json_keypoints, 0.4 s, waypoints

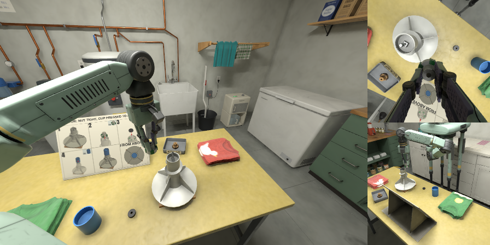R 597 8 1084, 0 0 -100, -52 85 0, 21. Base. Camera 243 -23 1366, 83 -22 -52, -25 -97 0
{"arm": {"points": [596.8, 8.2, 1204.1, 607.9, -9.6, 1084.2, 586.2, 25.7, 1084.1]}, "base": [0.0, 0.0, 0.000]}

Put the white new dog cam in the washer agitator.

{"arm": {"points": [593.1, -47.2, 1204.4, 600.3, -63.3, 1084.4, 586.3, -30.4, 1084.5]}, "base": [0.0, 0.2, 0.000]}
